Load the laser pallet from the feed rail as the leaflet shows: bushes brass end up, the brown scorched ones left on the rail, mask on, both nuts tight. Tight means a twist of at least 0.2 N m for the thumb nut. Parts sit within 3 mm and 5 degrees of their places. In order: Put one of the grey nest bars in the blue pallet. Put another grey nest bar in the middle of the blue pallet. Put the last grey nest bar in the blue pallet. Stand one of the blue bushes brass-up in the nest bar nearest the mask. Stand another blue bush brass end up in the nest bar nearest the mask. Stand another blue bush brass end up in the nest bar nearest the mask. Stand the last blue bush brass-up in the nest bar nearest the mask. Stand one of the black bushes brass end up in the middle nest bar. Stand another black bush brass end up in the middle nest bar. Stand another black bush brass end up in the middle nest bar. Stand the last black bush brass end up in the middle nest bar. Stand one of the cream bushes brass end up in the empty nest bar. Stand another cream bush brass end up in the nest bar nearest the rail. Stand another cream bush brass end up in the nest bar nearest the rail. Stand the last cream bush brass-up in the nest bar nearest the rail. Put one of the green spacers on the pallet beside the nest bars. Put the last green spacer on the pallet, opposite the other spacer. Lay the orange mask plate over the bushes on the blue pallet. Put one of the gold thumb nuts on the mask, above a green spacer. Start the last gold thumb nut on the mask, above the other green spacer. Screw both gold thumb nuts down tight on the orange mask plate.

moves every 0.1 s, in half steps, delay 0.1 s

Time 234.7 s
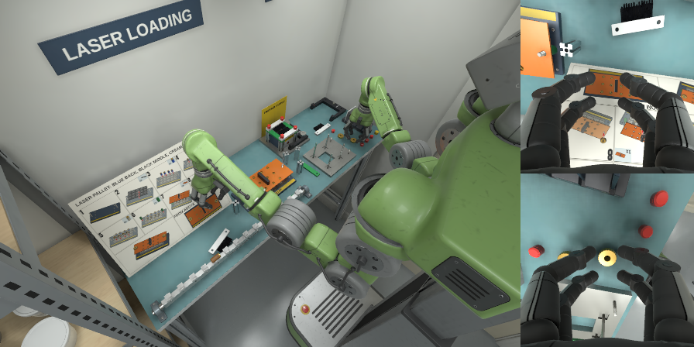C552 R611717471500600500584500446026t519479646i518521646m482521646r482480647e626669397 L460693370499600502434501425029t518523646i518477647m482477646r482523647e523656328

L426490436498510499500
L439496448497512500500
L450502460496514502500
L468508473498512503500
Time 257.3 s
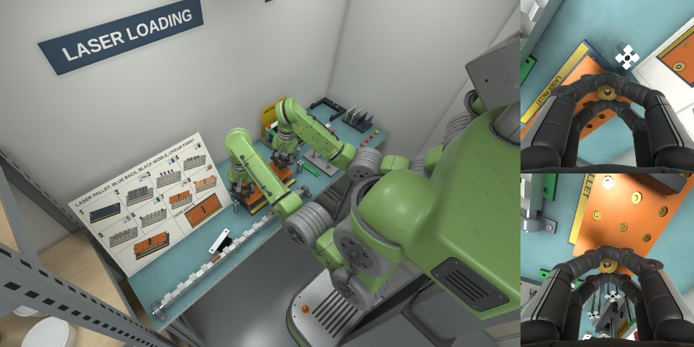C552 R526708423500600500413500549000t519496647i518503645m482504646r482498645e590673389 L488708389500600500402500519000t519503645i518496646m482498644r482504646e535663330

R503498500500610500500t499516492i500482490m500483490r500516491 L503498500500612500500e499500502
R503498500500600500500e504486498 L502498501502612501500e496508502
R503498500499582502500e504486501 L502498501503614500500e498508503
R503498500500554503500 L503498500500612500500
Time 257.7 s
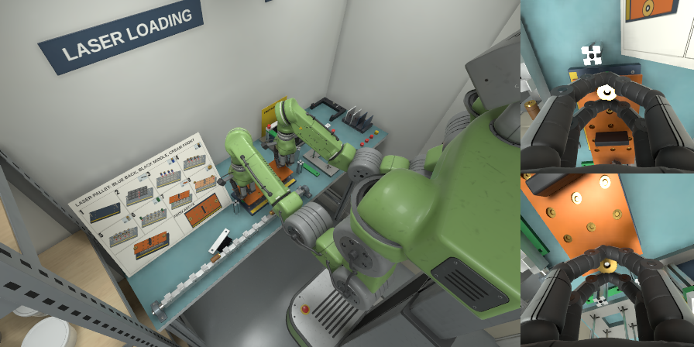C552 R526708423500600500476500597000t519496647i518503645m482504645r482498645e590672389 L488708389500600500450500587000t519503644i518496646m482497644r482504646e535663330

R503498500502524501500t499511494i500487494m500487494r500511494 L503498500500612500500e499496502
L503498500500612500500e498502503
Rt499515493i500484492m500484492r500514493 L503498500500612500500e499502502
Rt499513494i500486493m500486493r500512494 L503498500500602500500
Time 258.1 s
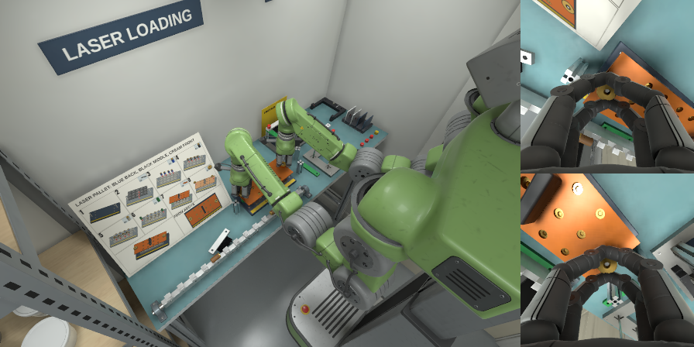C552 R526708423499600500501500600000t519496647i518503645m482504646r482498645e590673389 L488708389500600500533500594000t519503644i518495646m482497644r482504646e535663330

Ri500487493m500487493r500511494 L503498500500582500500e499494502
L503498500500556500500
Rt499507496i500493497m500493497r500505497
Rt499513494i500487493m500488494r500511494 L502498501500506500500
